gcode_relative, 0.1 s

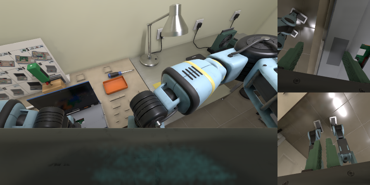R 227 -22 972, 0 0 -100, 0 -100 0, 11. L 237 286 870, 0 0 -100, 91 41 0, 79. Base. Head 0 54. Camera 107 0 1417, 58 0 -81, 0 -100 0

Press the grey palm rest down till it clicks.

T2 G91 G1 X0.0 Y0.2 Z-4.1
